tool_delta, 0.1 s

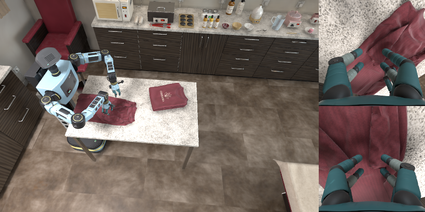R -456 1480 940, -1 100 -8, -36 -8 -93, 40, tips 19 -28 131, 19 28 131, -19 28 131, -19 -28 131. L -390 1413 1101, 0 100 -6, 51 -5 -86, 42, tips 19 30 131, 19 -28 131, -19 -28 131, -19 28 131. Base. Camera 1540, 1 83 56, 100 -1 0

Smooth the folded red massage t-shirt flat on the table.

R498499515500500498501t500500500i500501500m500501500r500500500 L497496500499499511499t500499500i500499500m500499500r500501500 B500500500
